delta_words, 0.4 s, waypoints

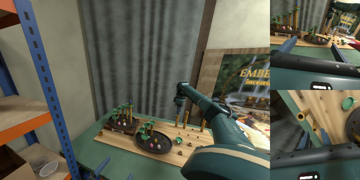R 340 378 617, 0 100 0, -58 1 -82, 36. L -70 419 251, 54 -7 84, 84 0 -54, 110. Base. Head -38 18. Camera 530, 0 31 95, 100 0 0

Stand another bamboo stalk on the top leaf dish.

R left 1 down 12 tipaway 0 L right 0
